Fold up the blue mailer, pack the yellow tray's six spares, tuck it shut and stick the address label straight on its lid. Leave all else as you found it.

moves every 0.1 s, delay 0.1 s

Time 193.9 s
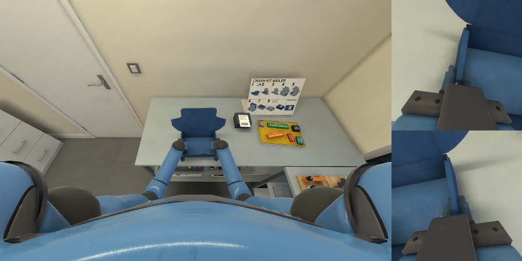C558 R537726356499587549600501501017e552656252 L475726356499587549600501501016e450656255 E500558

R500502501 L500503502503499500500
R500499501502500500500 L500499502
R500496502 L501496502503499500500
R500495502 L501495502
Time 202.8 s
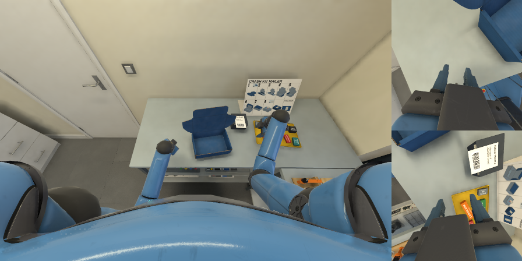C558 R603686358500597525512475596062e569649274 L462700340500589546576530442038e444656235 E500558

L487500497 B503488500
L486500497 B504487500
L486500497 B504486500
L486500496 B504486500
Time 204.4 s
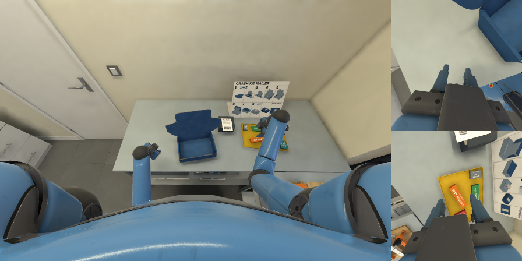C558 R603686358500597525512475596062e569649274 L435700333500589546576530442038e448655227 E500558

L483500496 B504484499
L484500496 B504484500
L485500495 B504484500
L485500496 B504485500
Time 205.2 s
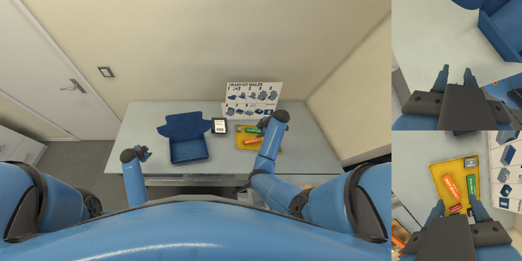C558 R603686358500597525512475596062e569649274 L421700330500589546576530442038e452655228 E500558

L487499497 B503487500
L488500496 B504488500
L488500497 B503488500
L489500498 B503489500
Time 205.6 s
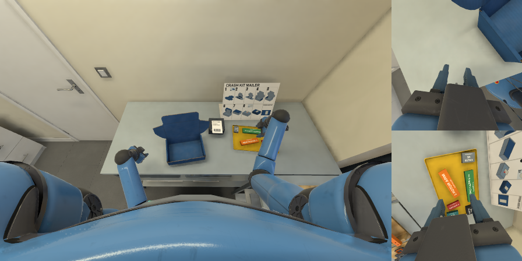C558 R603686358500597525512475596062e569649274 L416700328500589546576530442038e452655230 E500558

L490500498 B502490500
L490500497 B502491500
L491500497 B502491500
L492500497 B503492500
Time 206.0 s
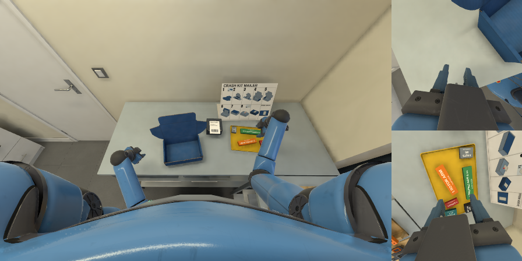C558 R603686358500597525512475596062e569649274 L412700327500589546576530442038e453655232 E500558

L493500498 B502493500
L494500499 B501494500
L495500499 B501495500
L496499498 B501496500
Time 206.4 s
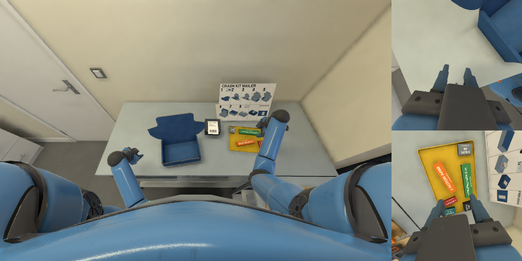C558 R603686358500597525512475596062e569649274 L409700327500589546576530442038e452656232 E500558

L496499498 B501496500
L497500499
L498500500 B501499500
hold
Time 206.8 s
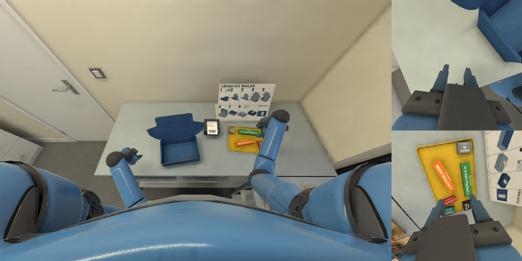C558 R603686358500597525512475596062e569649274 L408700326500589546576530442038e452656233 E500558

hold
hold
hold
hold
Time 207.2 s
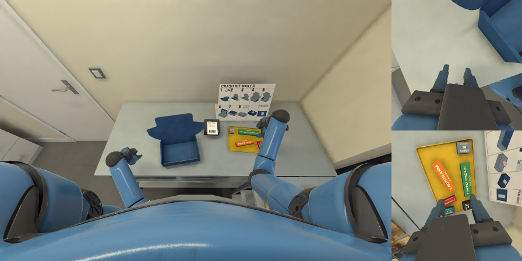C558 R603686358500597525512475596062e569649274 L408700326500589546576530442038e453656233 E500558

hold
R500501500 L500499500
R500505500e500505500 Le500505500
R500508500e500509500 Le499509501
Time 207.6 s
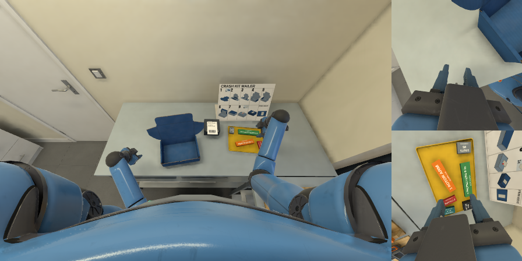C558 R603686358500597525512475596062e569649274 L408699326500589546576530442038e452656233 E500558

R500511500e500512500 Le499513502
R500513500e500514500 Le499515502
R500516500e500517500 L500499500e498517503
R500517500e500518500 Le498519503
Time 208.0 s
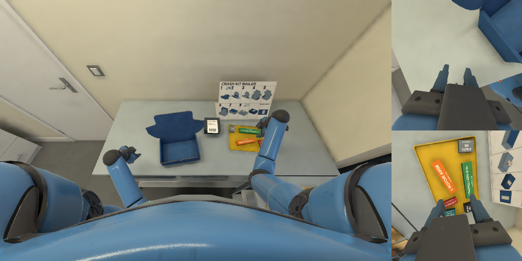C558 R603686358500597525512475596062e569649274 L408693326500589546576530443038e452656234 E500558

R500519500e500519500 Le497520504
R500519500e500520500 Le497520505
R500519500e500520500 Le496521505
R500519500e500520500 Le496521506
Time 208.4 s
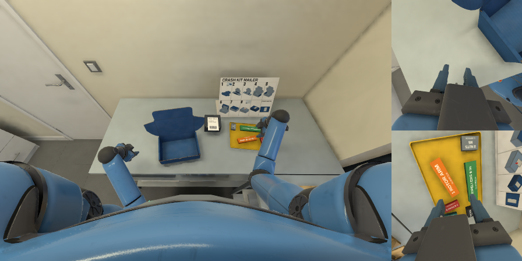C558 R603686358500597525512475596062e569649274 L408684326500589546576530442038e451656236 E500558

R500517500e500518500 Le496519506
R500515500e500516500 L500500500e496516505
R500513500e500513500 Le497514505
R500511499e500511500 Le497511504
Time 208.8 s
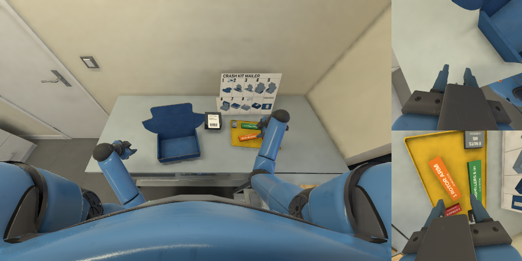C558 R603686358500597525512475596062e569649274 L408677326500589546576530443038e449656238 E500558

R500507499 L500501500
hold
R500501500
hold
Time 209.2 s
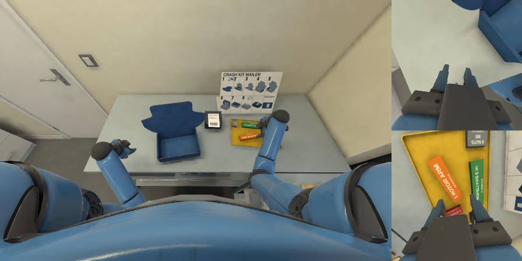C558 R603686358500597525512475596062e569649274 L408676326500589546576530442038e449656238 E500558

L500500500
hold
R500500500500500500496
R500500502
R501501506498500500500
R503502513496500499506
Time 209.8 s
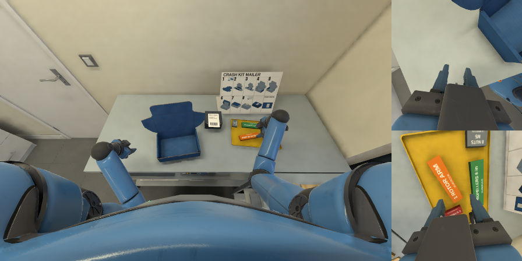C558 R603686360500597524512476596058e570648276 L408676327500589546576530442038e449656239 E500558

R504504519495500499500
R505504524494501499500
R506504526493501499500
R506505525493500499500
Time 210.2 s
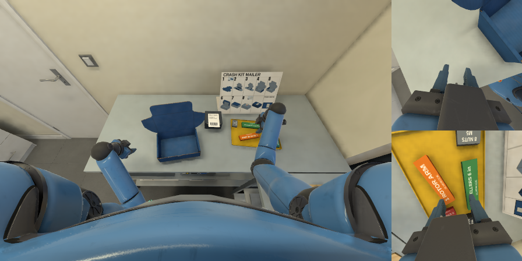C558 R605688369501599514512486598058e573641288 L408676326500589546576530442038e449656238 E500558

R506507524492500499500
R504511521493500500500
R502516517494500501500
R501517511495500501500
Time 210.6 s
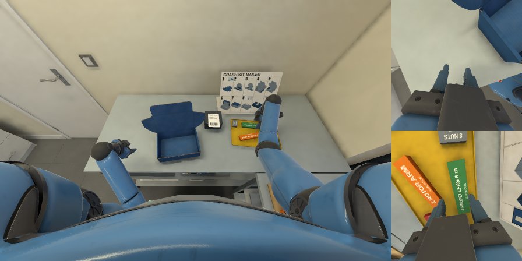C558 R607694379501600503512497599058e578629303 L408676326500589546576530442038e449656238 E500558

R500512506497500501500
R499506502
hold
hold
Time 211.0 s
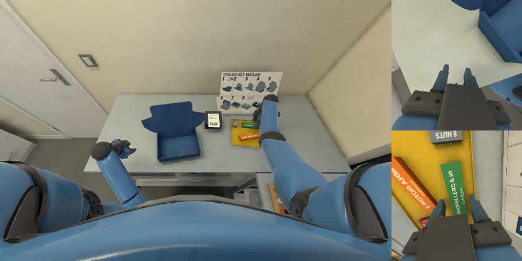C558 R607697380500600500512500599058e579624307 L408676326500589546576530442038e449656238 E500558

hold
R500501500
R500503500
R500506500
